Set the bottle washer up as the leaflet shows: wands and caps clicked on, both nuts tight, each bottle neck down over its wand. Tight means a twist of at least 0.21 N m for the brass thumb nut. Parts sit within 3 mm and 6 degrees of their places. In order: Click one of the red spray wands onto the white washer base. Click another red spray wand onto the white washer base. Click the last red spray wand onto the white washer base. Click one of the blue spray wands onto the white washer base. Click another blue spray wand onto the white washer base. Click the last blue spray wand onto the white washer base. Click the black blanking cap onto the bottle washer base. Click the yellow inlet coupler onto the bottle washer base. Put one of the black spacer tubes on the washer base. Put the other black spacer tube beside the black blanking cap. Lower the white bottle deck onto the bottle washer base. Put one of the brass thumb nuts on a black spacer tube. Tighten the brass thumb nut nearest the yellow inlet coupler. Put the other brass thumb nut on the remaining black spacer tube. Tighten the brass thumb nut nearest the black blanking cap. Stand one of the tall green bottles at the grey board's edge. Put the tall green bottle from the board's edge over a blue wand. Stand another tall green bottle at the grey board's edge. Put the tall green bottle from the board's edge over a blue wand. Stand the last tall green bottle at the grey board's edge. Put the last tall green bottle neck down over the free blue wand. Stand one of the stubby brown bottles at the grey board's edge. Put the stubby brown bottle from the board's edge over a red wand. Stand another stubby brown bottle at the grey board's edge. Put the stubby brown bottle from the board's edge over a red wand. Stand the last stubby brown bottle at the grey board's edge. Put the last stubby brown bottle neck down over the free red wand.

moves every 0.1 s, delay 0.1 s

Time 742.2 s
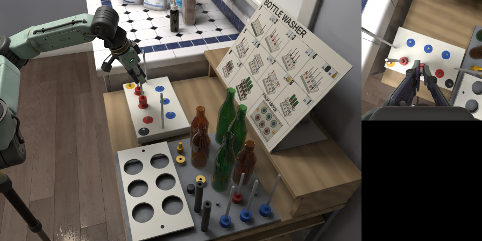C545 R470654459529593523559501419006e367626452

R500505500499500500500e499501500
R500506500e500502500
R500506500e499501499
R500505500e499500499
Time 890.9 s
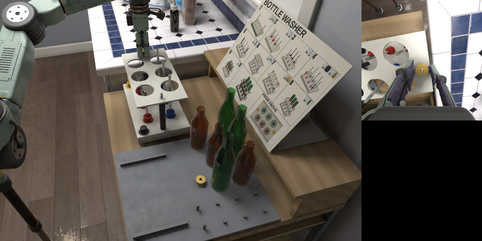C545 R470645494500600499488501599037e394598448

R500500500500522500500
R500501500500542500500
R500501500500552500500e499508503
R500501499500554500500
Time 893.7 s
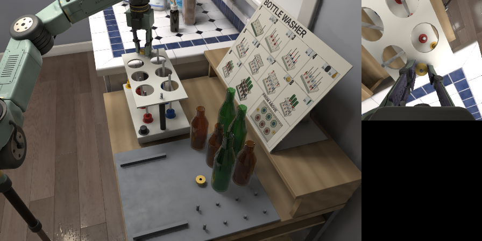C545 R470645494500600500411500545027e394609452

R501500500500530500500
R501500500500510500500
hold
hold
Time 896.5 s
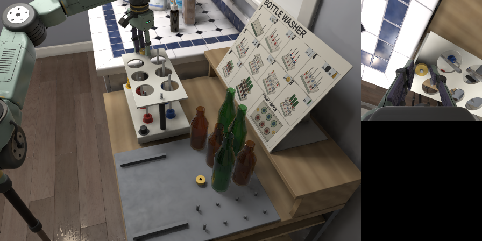C545 R470645494500600500586500450037e394598448

R500500500500449500500
R500500500500448500500
R500500500500449500500e500502501
R500500500500448500500
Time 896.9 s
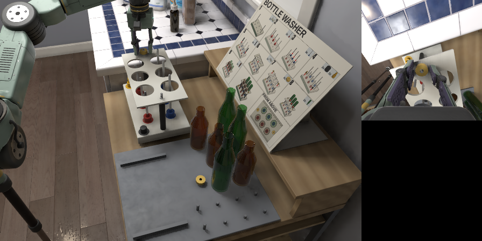C545 R470645494500600500599500516037e394598448

R500500499500449500500
R500500499500450500500
R500500499500449500500e500502501
R500500500500449500500
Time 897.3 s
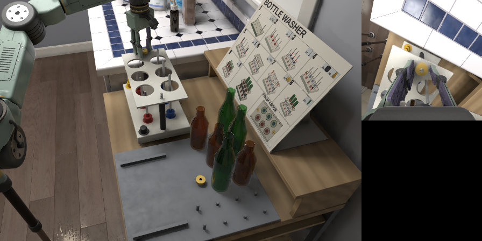C545 R470645494500600500559500581037e394598448

R500500501500452500500
R500500501500470500500
R500500500500489500500
hold
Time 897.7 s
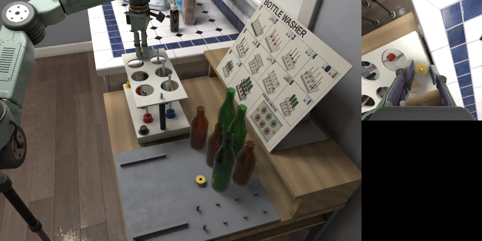C545 R470645494500600499507501600037e394598448

hold
R500499500500523500484e500500500
R500499500500544500500
R500500500500551500500
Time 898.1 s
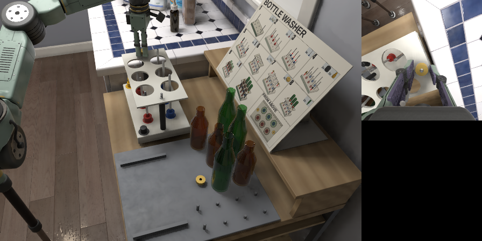C545 R470645494500600499529501596036e394599449

R500501500500551500500e500507503
R500501500500550500500
R500501500500551500500e500508503
R500501500500552500493
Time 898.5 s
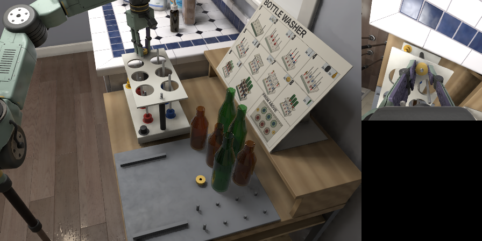C545 R470645494500600500592501539027e394602450

R500501500500552500504e500506502
R500501500500552500500
R500502500500552500500e500506502
R501501500500551500500
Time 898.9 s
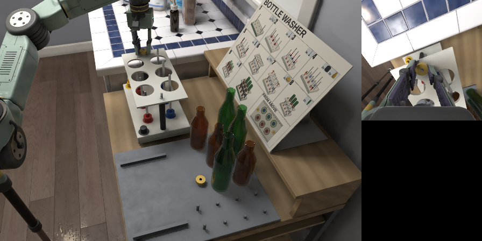C545 R470645494499600500596501471027e394605451

R501501500500550500500e500506502
R501501500500552500500
R501501500499551500500e501505501
R501501500499551500500
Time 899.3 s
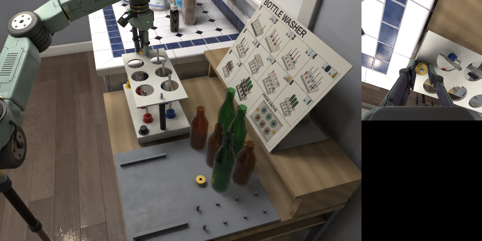C545 R470645494500600500547500412027e394607452

R501502500500551500500
R501502499500551499500e499505502
R501502499499551499500
R501502500499551500500e501505501
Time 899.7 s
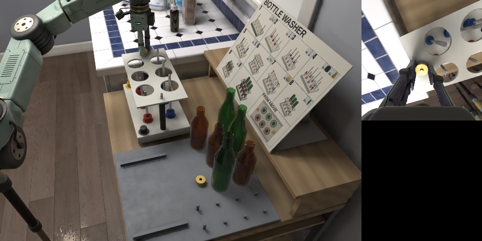C545 R470645494500600500471500404027e394610453

R501502499500551500500
R501501499500551500500e499501500
R501501500499552500500e500493498
R501501500499552500500e499494498
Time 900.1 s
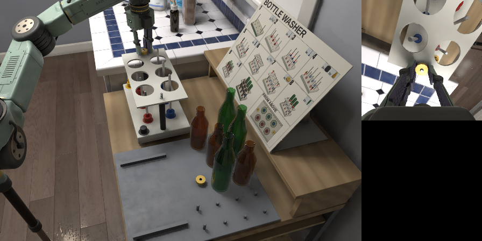C545 R470645494500600500412500452027e395609452

R501501500499549500500
R500500500500498500500e500500500
hold
hold
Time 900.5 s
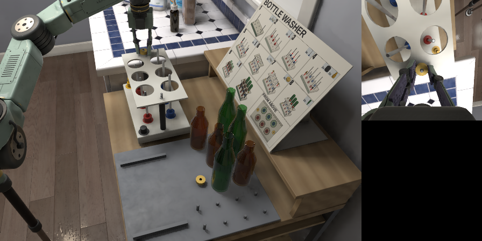C545 R470645494500600500402500480027e395609452

hold
hold
R500500500500510500500
R500501500500522500500
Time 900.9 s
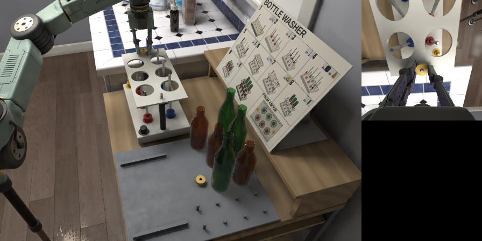C545 R470645494500600500401500484027e395609452

R500501500500528500500
R500501501500529500500e500500500
R501501501500529500500
R501501501500528500500
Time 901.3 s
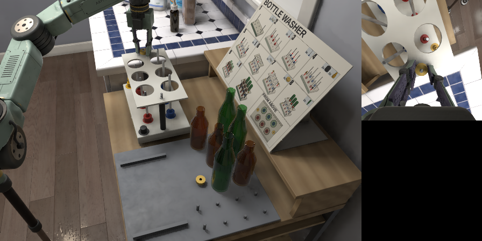C545 R470645494499600500403499526028e395610453

R502501500500528500500
R501501500500528500500e500501500
R501501500499528499500
R500500499499526500500
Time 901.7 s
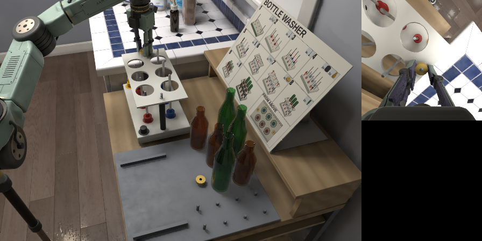C545 R470645494500600500426500567028e395611453

R500500499500515500500
R500500500500506500500
hold
hold
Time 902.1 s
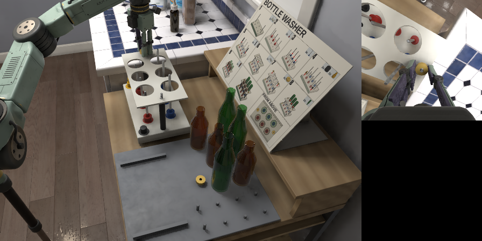C545 R470645494500600499431500573028e395612453

R500500500500501500520
hold
hold
hold
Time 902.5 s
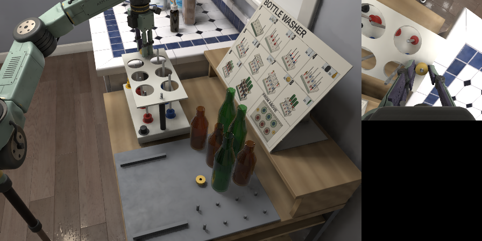C545 R470645494499600500432500573041e395612453

hold
hold
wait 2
R500498500
R500488500
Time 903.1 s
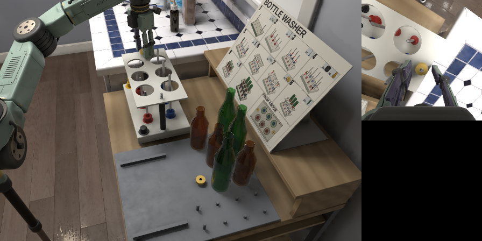C545 R470645494499600499432500573048e395612453

R500477500e504485495
R503468494500495499500
R508465486500489498500
R517474474500482497500
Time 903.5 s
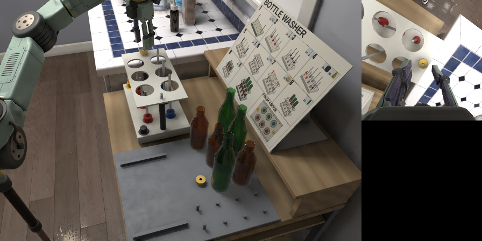C545 R472632491501600499426501568048e398605451

R523484463499475496500e503490497
R528495452497470496500e501495498
R530502447496468495500e501498499
R531506443494468495500e503500500
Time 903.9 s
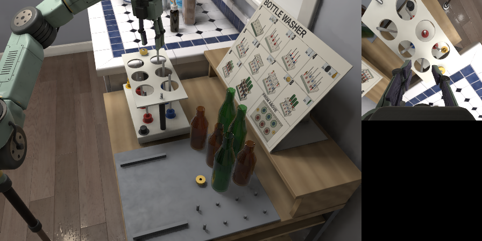C545 R484629472508600499405508530048e399602450

R529506444492471496500e504499499
R525507441491473496500e505501500
R519509439490475498500e503501500
R515511438489477499500e504500500
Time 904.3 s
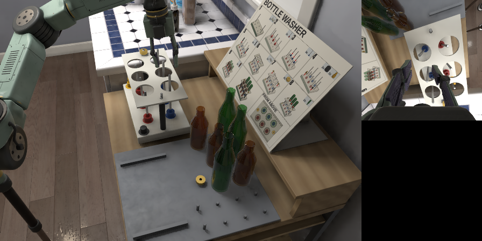C545 R495632446515599492402514487048e401602449

R514515440488478500500e506501500
R513521442488478501500e507503500
R512526443490478502500e511510502
R512531445492476502500e515517504
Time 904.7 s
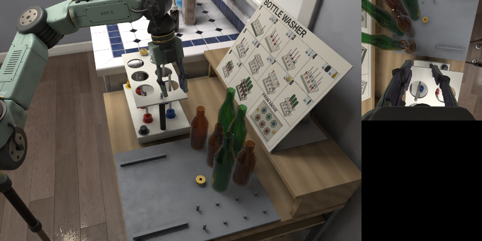C545 R501641420518597483412508453048e405603450

R513534450493474502500e516511501
R517538453495473502500e519499496
R520540456497473501500e526497493
R523544457498472500500e534511495
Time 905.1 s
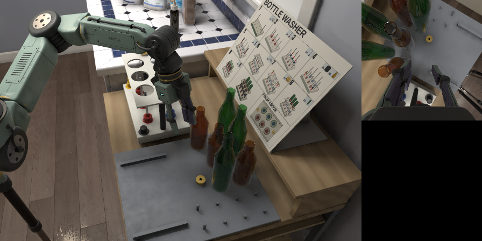C545 R509657399522596484437501422048e414604448

R523546460498471499500e538513492
R521541465499474498500e534503488
R517535470500478498500e531499486
R513528479499486498500e524502489
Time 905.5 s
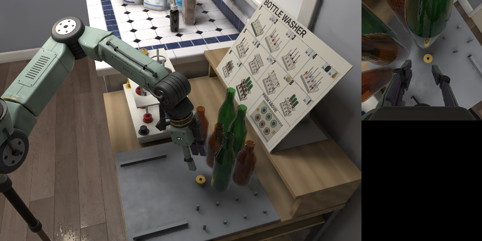C545 R518676382528596493475501403048e430607443

R509522490499494499500
R504512497500498499500
hold
hold
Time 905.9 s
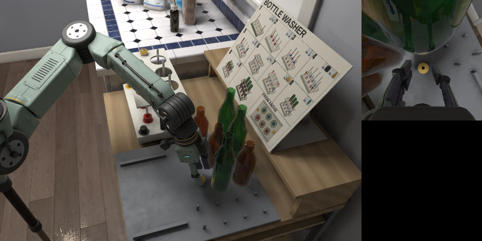C545 R520680380529596494478501402048e434608442

hold
R498505499
R497509498
R499511499
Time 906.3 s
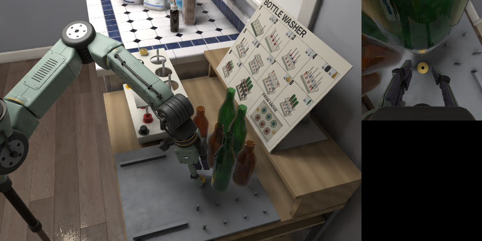C545 R519682380529596494478501402048e434609442

R502512500
R502508500
hold
hold
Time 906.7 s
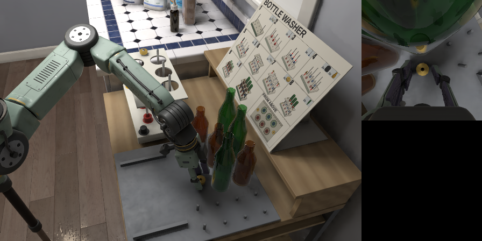C545 R520686380529596494478501403048e435611443

R500500499500500500475
hold
hold
hold
hold
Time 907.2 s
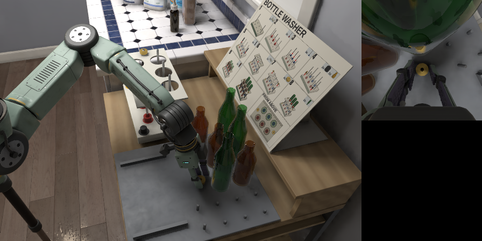C545 R520686380529596494478501403027e435611442

hold
hold
R500500501500500500495
hold
hold
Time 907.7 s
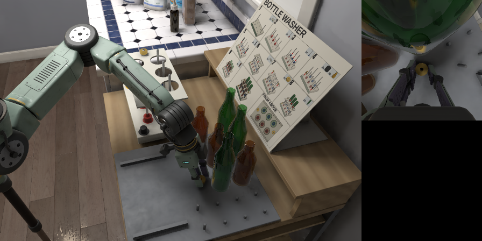C545 R520686380529596494478501403027e435611443

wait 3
R498488502
R495474505499499500500e487487503
R489465513497499500500e476485507
R484460519497499500500
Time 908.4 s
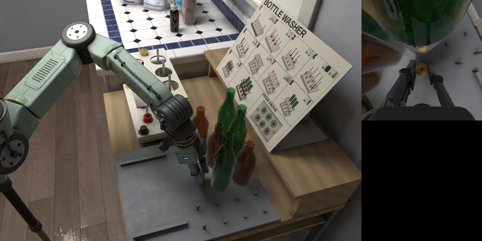C545 R517676383530595493479499402027e429607444

R482458522496500500500
R482457522496500500500e464493510
R481457524496500499500e463493508
R480459527497501499500e463496508
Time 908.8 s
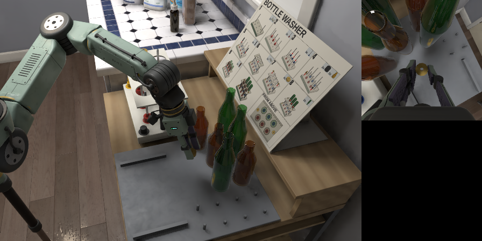C545 R510659391531594488479494402027e413603448

R480460530497501499500e466498506
R481461532498502499500e469499504
R481462534e473498502
R481464535501501500500e475497501
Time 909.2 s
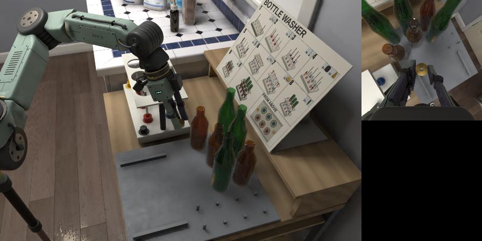C545 R501641405533593484477491403027e398603450

R481467537502501500500e477497500
R481472540503501500500e479497499
R483486538504500502500e483498499
R486500535506499503500e487498499
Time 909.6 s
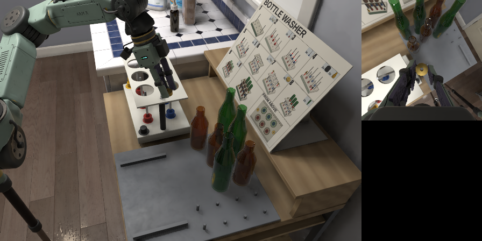C545 R493628421533594487476495403027e389602450

R491514524506499503500e491501500
R495521514504499502500e494505501
R498520506
R500515501
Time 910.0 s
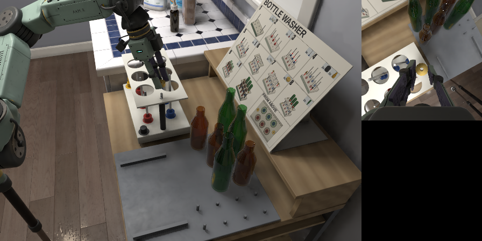C545 R489635430529595493477500403027e386604450

R500508499
R500502499500500501500
hold
R500500500
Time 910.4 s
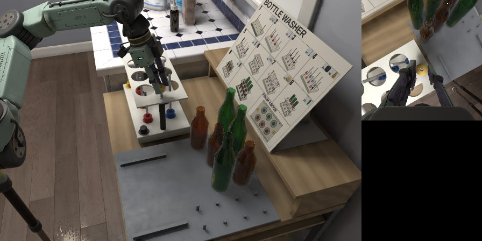C545 R489637430529596493477500403027e386605450

hold
hold
hold
R500502500
R500503500
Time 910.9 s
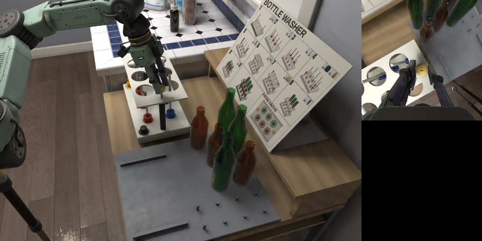C545 R489638430529596493477500403027e386605451

R500505500
R500505500
R500505500
R500506500
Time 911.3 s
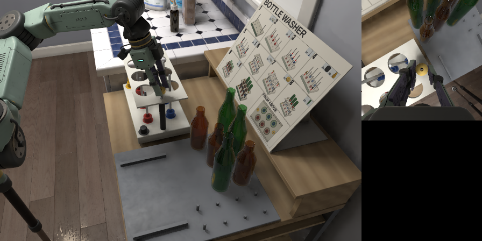C545 R489639430529595493477500403027e386606451

R500500500
hold
hold
hold
